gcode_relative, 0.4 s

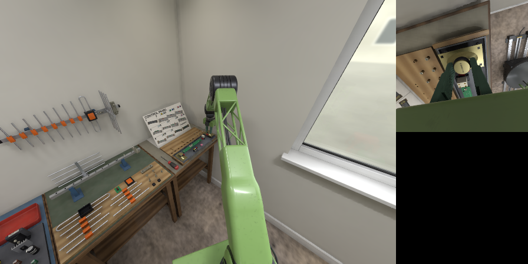R 992 -220 50, 1 0 -100, -83 -56 -1, 34. Base. Camera 24 169 761, 79 -23 -56, -28 -96 0

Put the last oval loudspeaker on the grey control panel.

G91 G1 X-4.4 Y-3.2 Z-8.1 A0.0 B0.0 C0.0 S24.3
